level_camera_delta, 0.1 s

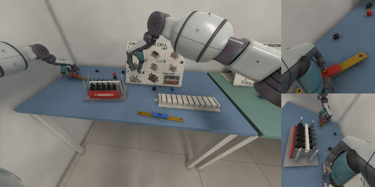R -29 257 537, 0 100 0, -85 0 53, 20, tips 22 38 153, 30 78 154, 5 78 155. L -557 398 687, 0 100 0, -37 0 -93, 7, tips 24 -38 133, 27 -75 135, 9 -55 79. Camera 419, 0 65 76, 100 0 0

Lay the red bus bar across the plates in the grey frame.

R500500500t500500500i500500500m500500500 L502491499500500500493t501495498i501505498m500500500
